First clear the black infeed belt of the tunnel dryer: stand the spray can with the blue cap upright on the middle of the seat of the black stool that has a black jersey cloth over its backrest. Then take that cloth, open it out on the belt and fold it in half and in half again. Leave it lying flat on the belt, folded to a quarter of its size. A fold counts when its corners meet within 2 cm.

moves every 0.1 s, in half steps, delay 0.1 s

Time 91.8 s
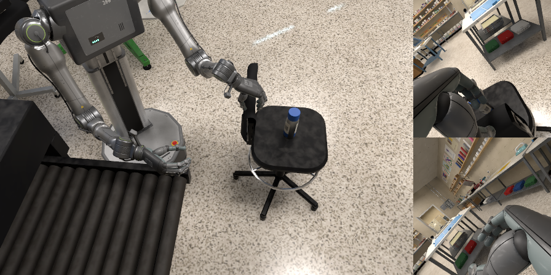C555 R462775420593517534534500406045t518525648i525587649m505587649r485588645l467590630e346793486 L534788487504600500400504502047t518476648i525412649m505412649r485411645l467408630e474778556

hold
hold
hold
L500498500
hold
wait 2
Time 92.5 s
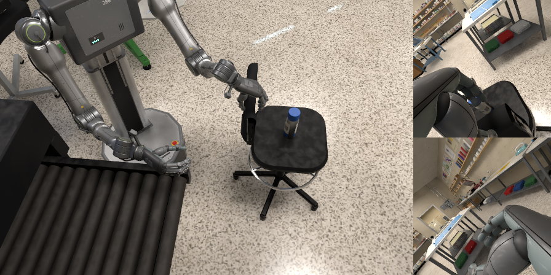C555 R462775420593517534534500406045t518525648i525587649m505587649r485588645l467590630e346793486 L534788487504600500400504502056t518481648i525407649m505407649r485407644l467404630e474778556

L498508496i500501500m500501500
L498520492t500498500i500502500m500502500r500501500l500501500
L497538486t500495500m500501500l500502500
L498550484498498499500t501491499i500503499m500501499r500504500l500504500
L498562489t500498500i500503500m500503500r500503500l500502500
L498566496t500499500i500502500m500501500r500503500l500503500
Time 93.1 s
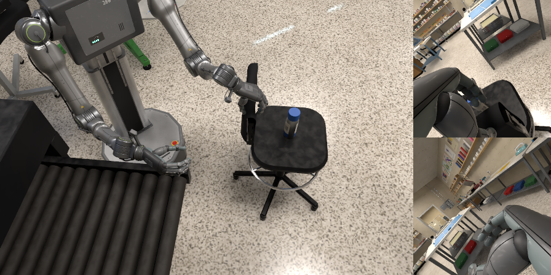C555 R462775420593517534534500406045t518525648i525587649m505587649r485588645l467590630e346793486 L534794485503600500400503502049t518476648i525410649m505409649r485409645l467407630e472779555

L497558501t500502501i500500501r500501500l500501500
L499544502t500501500r500501500l500502500
L497524501t500496500i500503500m500501500r500504500l500504500
Lt499500500i500502499m500503500r500501500l501500500
L497500501t500501500l500499500
